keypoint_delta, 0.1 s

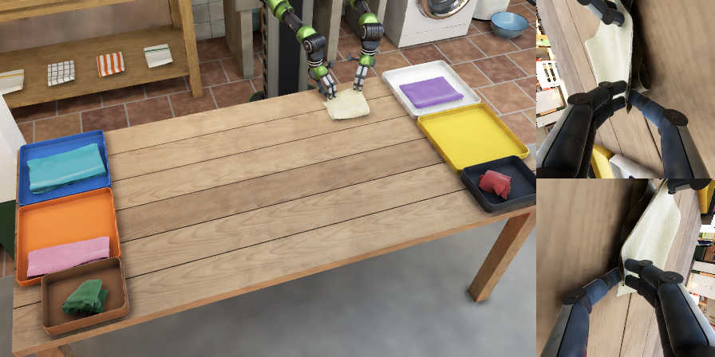R 265 1371 1722, 48 66 -58, 42 -75 -51, 0, tips 0 -11 145, 12 7 148, -12 4 147. L 385 1342 1741, -28 67 -69, 26 74 62, 0, tips 0 9 145, 12 -6 147, -12 -4 147. Base. Camera 1393, 0 74 67, 100 0 0

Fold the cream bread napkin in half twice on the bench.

R499501500497505503501498498t500508497i500492497m500494498 L499500500501500500501500500t500493497i500507497m500507497 B500500500
